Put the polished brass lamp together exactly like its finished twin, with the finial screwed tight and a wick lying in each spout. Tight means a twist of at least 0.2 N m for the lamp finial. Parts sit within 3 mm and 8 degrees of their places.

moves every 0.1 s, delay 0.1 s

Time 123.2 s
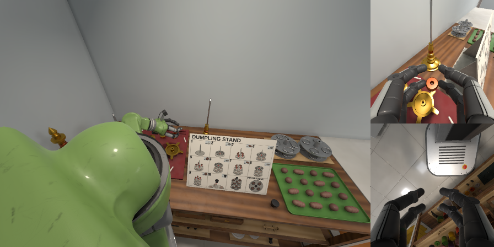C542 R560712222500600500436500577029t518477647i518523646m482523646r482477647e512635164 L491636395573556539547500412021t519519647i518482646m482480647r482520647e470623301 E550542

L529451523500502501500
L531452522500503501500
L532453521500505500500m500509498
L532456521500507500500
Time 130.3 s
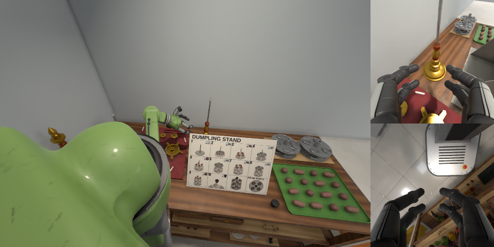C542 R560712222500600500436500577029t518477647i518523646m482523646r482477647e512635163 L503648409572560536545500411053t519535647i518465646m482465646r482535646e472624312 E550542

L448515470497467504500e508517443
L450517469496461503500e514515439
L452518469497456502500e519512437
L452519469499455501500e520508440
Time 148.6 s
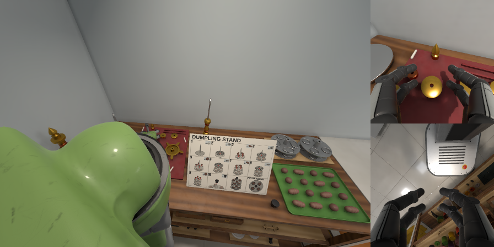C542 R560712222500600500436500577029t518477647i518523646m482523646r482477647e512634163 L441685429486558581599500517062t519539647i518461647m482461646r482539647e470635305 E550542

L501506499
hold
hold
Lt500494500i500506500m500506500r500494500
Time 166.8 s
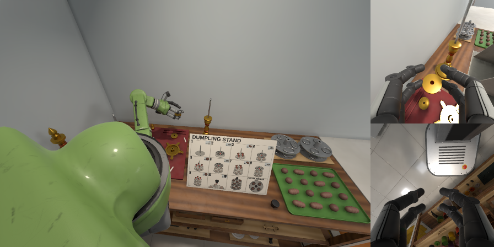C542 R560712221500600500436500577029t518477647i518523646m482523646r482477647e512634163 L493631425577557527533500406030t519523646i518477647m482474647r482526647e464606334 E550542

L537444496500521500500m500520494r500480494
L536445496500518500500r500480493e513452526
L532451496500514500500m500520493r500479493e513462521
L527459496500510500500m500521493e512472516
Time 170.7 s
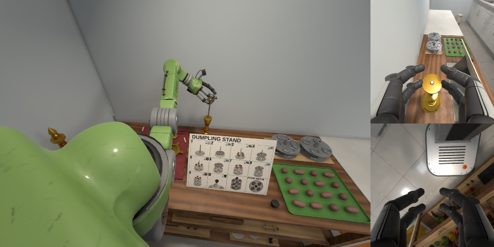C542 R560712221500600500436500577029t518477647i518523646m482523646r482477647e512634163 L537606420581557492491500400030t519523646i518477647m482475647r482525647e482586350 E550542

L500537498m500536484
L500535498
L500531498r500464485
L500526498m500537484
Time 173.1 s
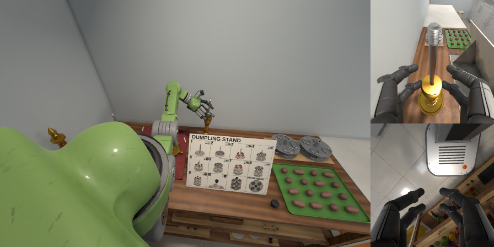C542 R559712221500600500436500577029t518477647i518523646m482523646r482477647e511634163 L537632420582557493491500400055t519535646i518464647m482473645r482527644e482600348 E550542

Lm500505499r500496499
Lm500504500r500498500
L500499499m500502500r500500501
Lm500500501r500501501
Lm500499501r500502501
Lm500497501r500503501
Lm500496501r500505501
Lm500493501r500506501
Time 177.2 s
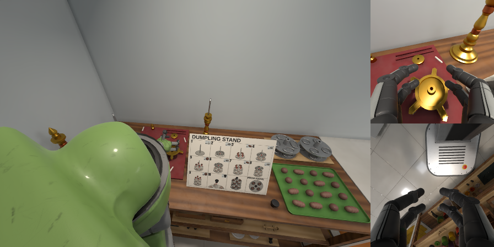C542 R560712222500600500436500577029t518477647i518523646m482523646r482477647e512634164 L481672400538558572588500453056t519536646i518464647m482464647r482536647e477641281 E550542

Lt500492499i500512498m500512498r500489498
L500500500t500499500i500501500m500502500r500499500
Lt500498500i500502500m500502500r500498500
Lt500489497i500514496m500514496r500486496
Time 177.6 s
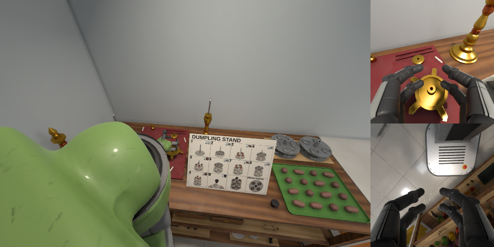C542 R560712222500600500436500577029t518477647i518523646m482523646r482477647e512634164 L481672400538558572588500453037t519527646i518474646m482475646r482526646e477641281 E550542

Lt500499500i500502500m500502500r500499500
Lt500496500i500507499m500507499r500494499
L500504499t500504502i500494502m500493502r500506502
L500512500
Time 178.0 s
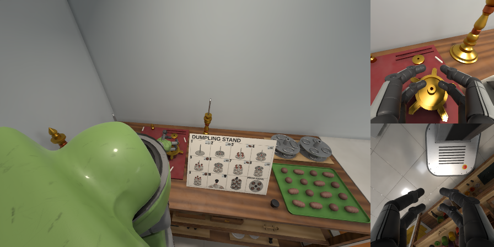C542 R560712222500600500436500577029t518477647i518523646m482523646r482477647e512634164 L481672400538557572588500453028t519523646i518479645m482480645r482522645e477642281 E550542

L500520500501500500500
L500523500r500502501
L500522499
L500517499
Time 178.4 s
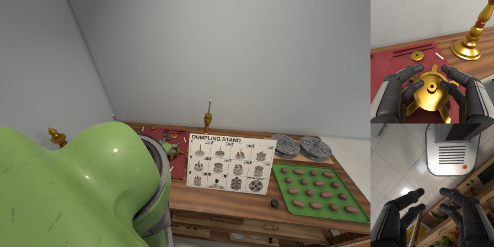C542 R560712222500600500436500577029t518477647i518523646m482523646r482477647e512634164 L481680400539557573588500453033t519525647i518475646m482475646r482525646e477643281 E550542

L500510499
L500504499
hold
hold
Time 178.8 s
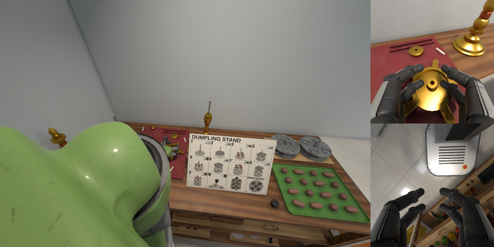C542 R560712222500600500436500577029t518477647i518523646m482523646r482477647e512634164 L481685400538557573588500453033t519525647i518475646m482475646r482525647e477644280 E550542

Lt500495500i500504500m500505500r500495500
hold
Lt500495500i500505500m500505500r500495500
Lt500495500i500504500m500505500r500495500
Lt500495500i500504500m500505500r500495500
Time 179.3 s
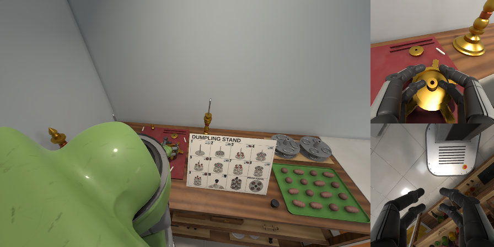C542 R560712222500600500436500577029t518477647i518523646m482523646r482477647e512634164 L481685400538557573588500453025t519520647i518479646m482479646r482521647e477644280 E550542

Lt500495500i500504500m500505500r500495500
Lt500495500i500504500m500505500r500499500
L500500500t500495500i500504500m500500499
Lt500495500i500504500m500500499
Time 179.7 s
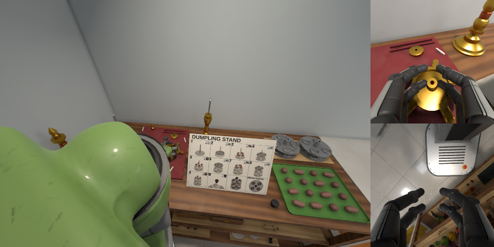C542 R560712222500600500436500577029t518477647i518523646m482523646r482477647e512634164 L481685400538557573588500453014t519514647i518483646m482483647r482518647e477644281 E550542

Lt500495500i500504500
Lt500495500i500505500
Lt500495500i500505500
Li500505500m500499500
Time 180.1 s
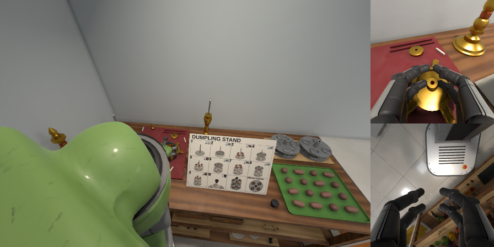C542 R560712222500600500436500577029t518477647i518523646m482523646r482477647e512634164 L481685400538557573588500453003t519507647i518488646m482482646r482519647e477644281 E550542

Li500505500
Li500505500
Lt500492496i500510495m500510497r500488496
Lt500482490i500524486m500525489r500473488
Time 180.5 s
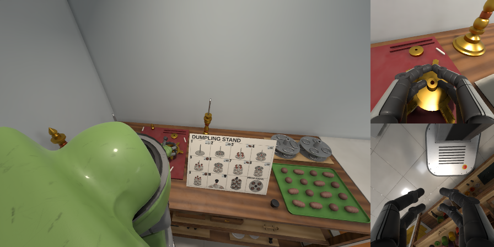C542 R560712222500600500436500577029t518477647i518523646m482523646r482477647e512634164 L481685400538557573588500453000t519505647i518492647m482482646r482519647e477644281 E550542

Lt500473482i500536473m500538478r500461476
Lt500471480i500539471m500540475r500458473
L500498499i500538471
L500496499
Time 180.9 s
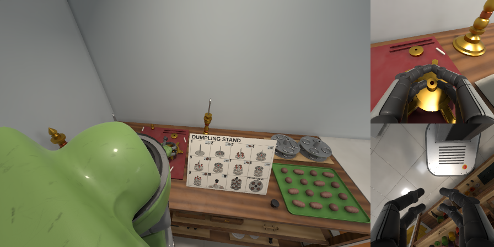C542 R560712222500600500436500577029t518477647i518523646m482523646r482477647e512634164 L481685400538557573588500453000t519503646i518494646m482485645r482516646e477644281 E550542

L500495500
L500493500
L500492500
L500489499
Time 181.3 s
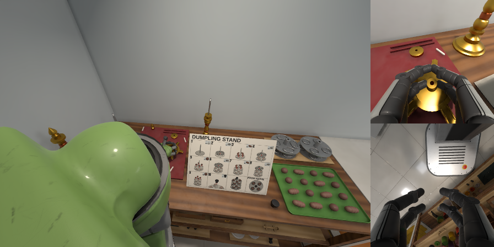C542 R560712222500600500436500577029t518477647i518523646m482523646r482477647e512634163 L481684400538557573588500453000t519503646i518494646m482484645r482515646e477643280 E550542

L500484499
L501475501500501501500
L503464506500504500500
L506453510500509500500
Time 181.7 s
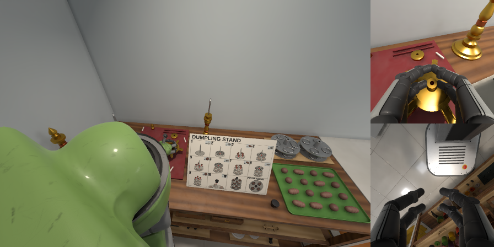C542 R560712222500600500436500577029t518477647i518523646m482523646r482477647e512634164 L481678400538557573588500453000t519503646i518494646m482484645r482515646e477642280 E550542

L509444514500514500500
L512439515499518500500
L515437514499521500500e486479548
L517436513499523501500e485475553
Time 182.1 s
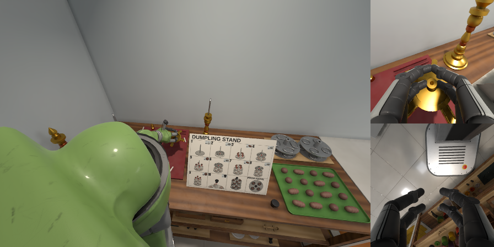C542 R560712222500600500436500577029t518477647i518523646m482523646r482477647e512634164 L485657405551557564579500438000t519503646i518494646m482484646r482515646e474637293 E550542

L518436512499524501500
L519436511500524501500
L521436510500525500500
L522436511500524500500
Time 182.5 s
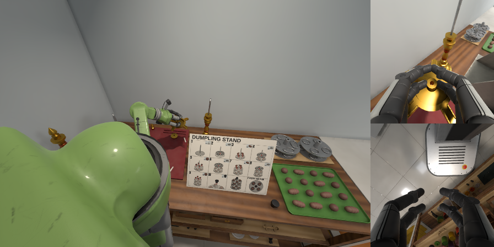C542 R560712221500600500436500577029t518477647i518523646m482523646r482477647e512634163 L493631410568559544554500416000t519503646i518494646m482484646r482515646e468625314 E550542

L521437512500523500500r500460474
L520441511500521499500
L518448510500517499500
L515460508501512499500
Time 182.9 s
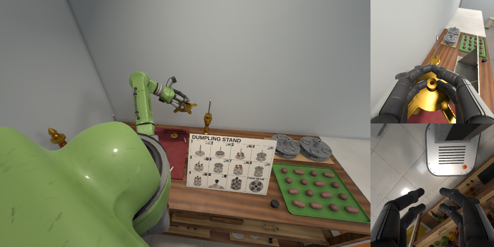C542 R560712221500600500436500577029t518477647i518523646m482523646r482477647e512634163 L502606415579558519524500403000t519503646i518494646m482484645r482515646e466602334 E550542

L511472505501508499500
L507483502
L503491499500502500500
L500497498
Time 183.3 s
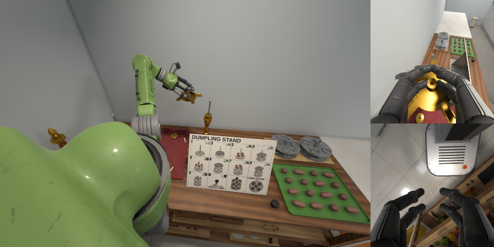C542 R560713221500600500436500577029t518477647i518523646m482523646r482477647e512634163 L507594417581557509511500401000t519503646i518494646m482484645r482515646e467589342 E550542

L499497498501500500500
hold
hold
L500498498
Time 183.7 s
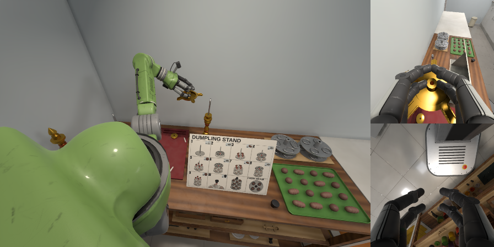C542 R560712221500600500436500577029t518477647i518523646m482523646r482477647e512634163 L507594418581557508510500400000t519503646i518494646m482484646r482515646e468588342 E550542

hold
hold
hold
L513497499
L529496501500502500500
